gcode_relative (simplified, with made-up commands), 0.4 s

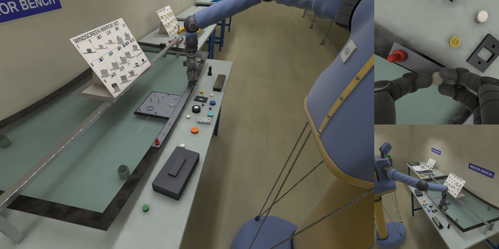R 685 -657 63, 0 0 -100, -40 92 0, 10, tips 0 -18 159, 15 14 160, -15 14 160. Base. Camera 444 540 701, 17 -76 -63, -98 -22 0

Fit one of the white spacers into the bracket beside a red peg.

G91 G1 X0.1 Y-0.3 Z-9.3 A0.1 B0.0 C0.1 S0.0
M100 (thumb) 0.0 -0.1 1.0
